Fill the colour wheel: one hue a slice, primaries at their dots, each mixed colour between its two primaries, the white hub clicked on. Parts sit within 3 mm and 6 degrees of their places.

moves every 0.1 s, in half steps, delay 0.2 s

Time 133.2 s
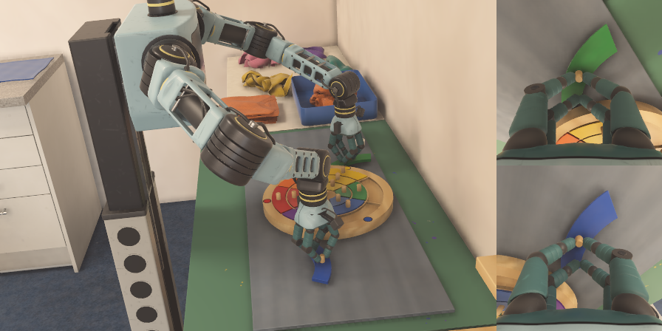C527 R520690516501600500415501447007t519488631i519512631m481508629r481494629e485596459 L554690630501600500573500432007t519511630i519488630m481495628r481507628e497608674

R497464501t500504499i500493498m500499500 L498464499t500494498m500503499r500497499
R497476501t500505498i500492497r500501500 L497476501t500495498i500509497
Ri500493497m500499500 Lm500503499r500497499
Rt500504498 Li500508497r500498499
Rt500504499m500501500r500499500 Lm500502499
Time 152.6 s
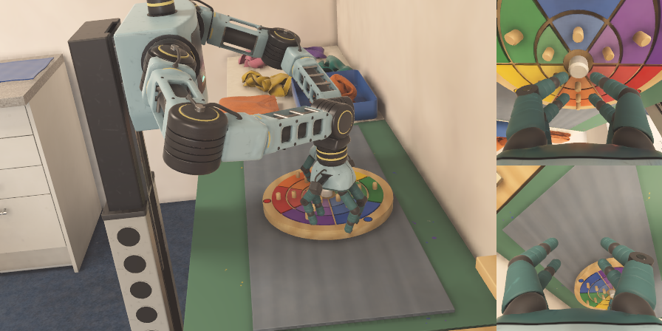C527 R529658498499600500413500550059t519463631i519538631m481538631r481462631e470586451 L530680581483595525415499447028t519522631i519478631m481478631r481522631e511605635

Lt500495500i500505500m500505500r500495500
Lt500495500i500505500m500505500r500495500
Lt500495500i500505500m500505500r500495500
Lt500495500i500505500m500505500r500495500
Lt500498500i500503500m500503500r500498500
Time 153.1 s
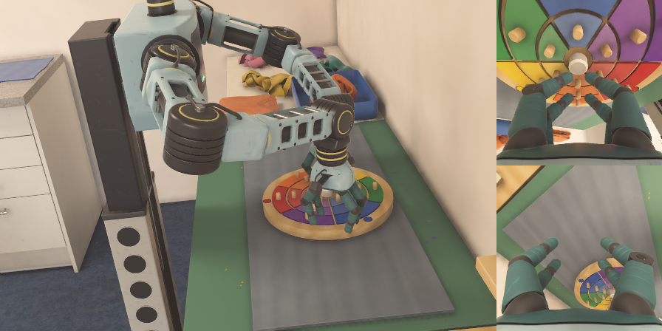C527 R529658498499600500413500550059t519463631i519538631m481538631r481462631e470586451 L530678581483595526415499447014t519515631i519484631m481484631r481516631e512605635

Lt500494498i500509497m500509497r500491497
L499502502t500499499i500502499m500502499r500498499
L499504502t500494498i500509497m500509497r500491497
L499508502t500501501i500499501m500499501r500501501
L499510502t500497499i500505498m500505498r500495498
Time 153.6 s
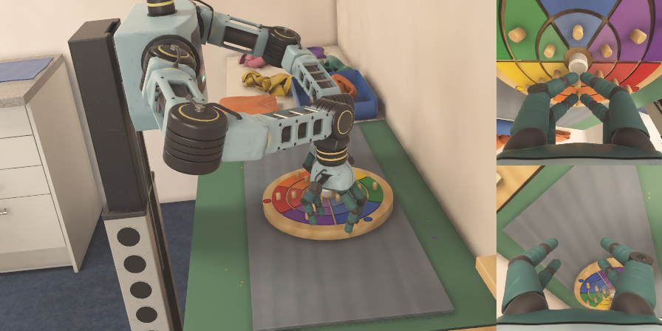C527 R529658498499600500413500550059t519463631i519538631m481538631r481462631e470586451 L530678581483595526415499447000t519508630i519492630m481492630r481508630e512605635

L499510502t500502501i500497501m500497501r500503501
L499510502t500502501r500502501
L497510501
L497510501i500498501
hold
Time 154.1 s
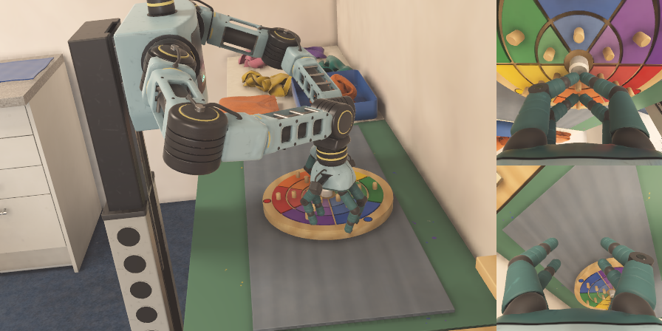C527 R529658498499600499413500550059t519463631i519538631m481538631r481462631e470586451 L531680581483595526415499447000t519508630i519492630m481492630r481508630e511605634

Lt500502501
L497504501t500503501
L497498501t500506501i500495501m500497500r500503500
L496492501t500520501i500481501m500485500r500515500
L496490501t500525500i500475501m500483500r500517500
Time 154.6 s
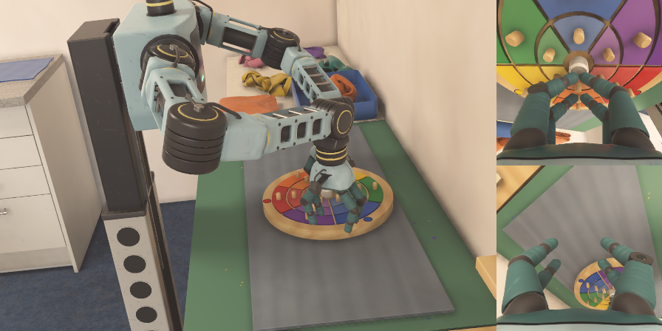C527 R529658498500600499413500550059t519463631i519538631m481538631r481462631e470586451 L531680581483595525415499447000t518508630i519491630m481491631r481509631e511606634

L497490503t500516500i500477500
Lt500504500i500493500m500493500
L497504503t500497500i500502500r500503500
L497516501i500505500
L497524501
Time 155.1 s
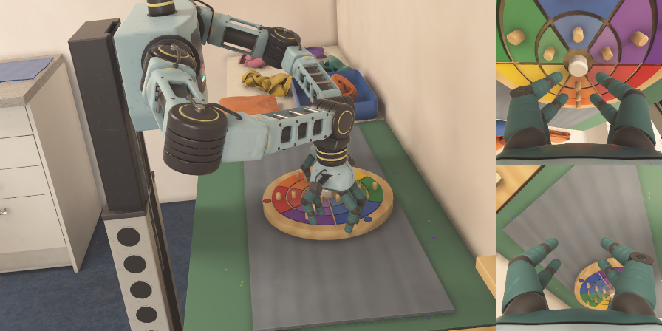C527 R529658498500600500413500550059t519463631i519538631m481538631r481462631e470586451 L530679581483595526415499447046t518530631i519468631m481474631r481525631e511605635

R497500501 L499526502
L499522502
L499514502i500501500
L499508502
hold
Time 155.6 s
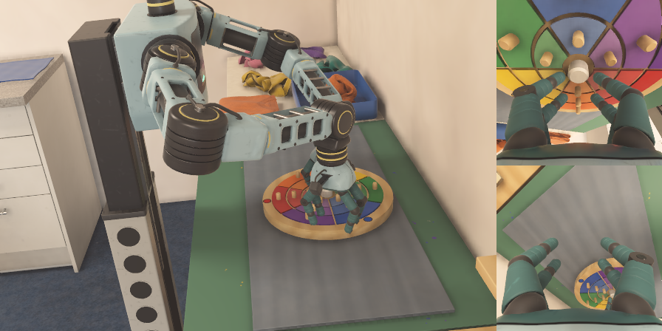C527 R529658498499600500413500550059t519463631i519538631m481538631r481462631e470586451 L530683581482595526415499447038t518527631i519473631m481474631r481526631e511607633

hold
Lt500498500i500503500m500502500r500498500
Lt500495500i500505500m500504500r500495500
hold
Lt500496499i500507498m500506499r500494499
Lt500490497i500517495m500517495r500484495
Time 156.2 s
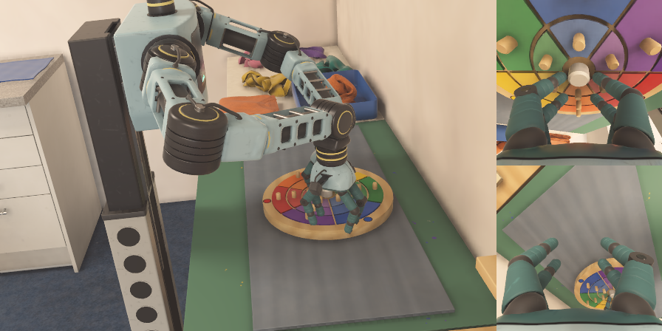C527 R529658498499600499413500550059t519463631i519538631m481538631r481462631e470586451 L531685581483595526415499447034t518525631i519475631m481475631r481525631e510607633

Lt500486495i500523491m500522492r500479492
Lt500494498i500512496m500508497r500492497
L496494501t500498500i500506499m500496502r500504502
L497492501t500499500i500504499m500489504r500511504
L497488501t500500501i500503499m500490503r500510503
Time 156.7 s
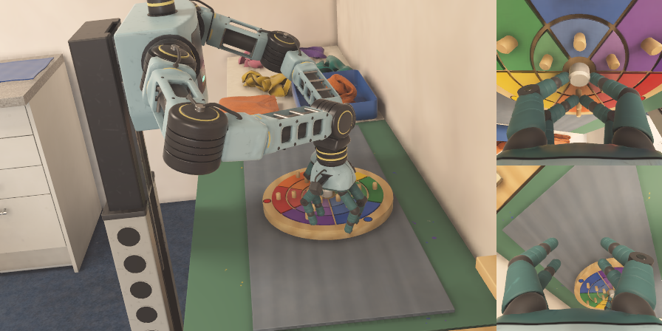C527 R529658498499600499413500550059t519463631i519538631m481538631r481462631e470586451 L531685581483595526415499447025t518520630i519480631m481493626r481507626e510607633

L497484501i500503499m500493502r500507502
L497478501t500501500i500502499m500495501r500505501
L499474502
L499472504t501500500i500499500m500497501r500503501
L499476504t500499500i500499501
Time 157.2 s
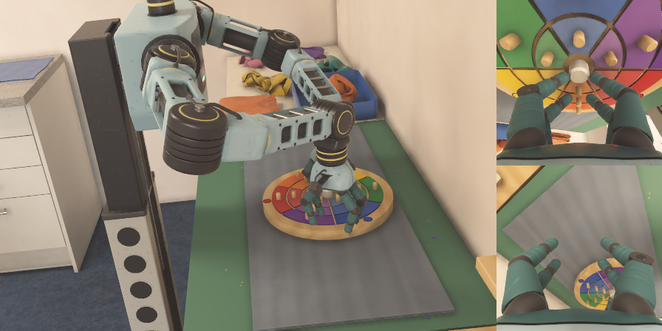C527 R529658498499600499413500550059t519463631i519538631m481538631r481462631e470586451 L531682581483595526415499447027t518521631i519479631m481481630r481519630e511606634

L499482504
hold
hold
L497498501
hold
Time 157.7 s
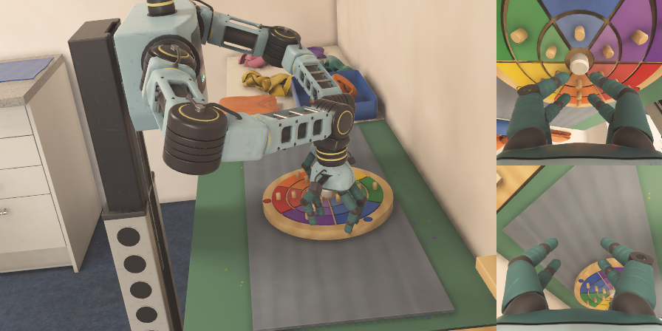C527 R529658498499600499413500550059t519463631i519538631m481538631r481462631e470586451 L531678581483595525415499447026t518521631i519479631m481479631r481521631e512604635

hold
L495486522499500497500t500509500i500491500m500491500r500509500
L493474544495500496500t500517500i500483500m500483500r500517500
L488468578491500495500
L484472606489500495500r500510500
L481474630488500492500
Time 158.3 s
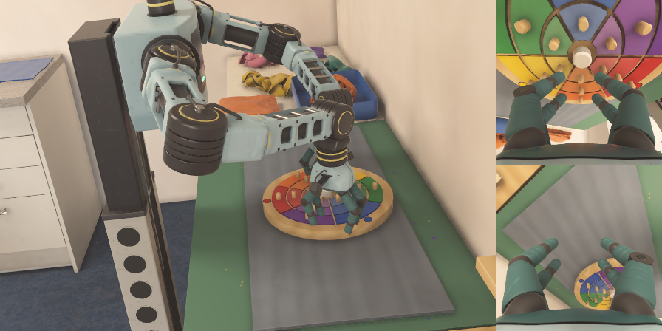C527 R529658498499600500413500550059t519463631i519538631m481538631r481462631e470586451 L530676585484596524415499447047t518532631i519469632m481469631r481531631e512603639

L481476643486500491500
L480472651486500491500
L482466653486500491500
L479462655486500491500
L479460655486500491500
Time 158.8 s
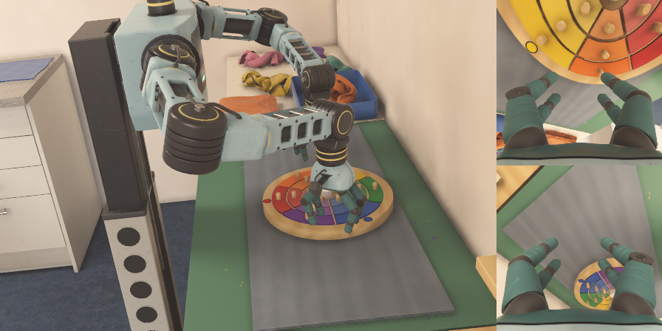C527 R529658498499600500413500550059t519463631i519538631m481538631r481462631e470586451 L527671611490598515415500447060t518538631i519462631m481462631r481537631e505598668

L480460653486500491500
L480460651488500492500
L483462637488500492500
L486466619490500493500
L488474593493500496500
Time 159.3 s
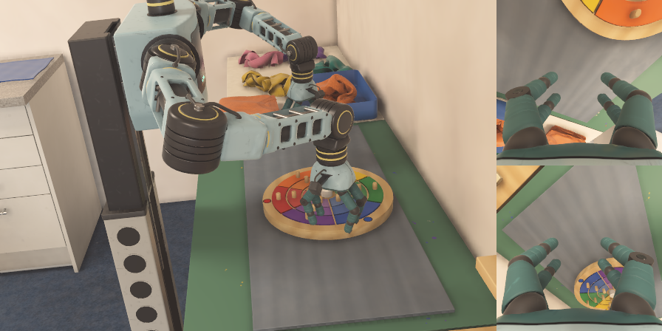C527 R529658498500600500413500550059t519463631i519538631m481538631r481462631e470586451 L524663642497600504415500448060t518538631i519462631m481462631r481537631e481590694

L490482566495500496500
L494488538
L496494520
hold
hold
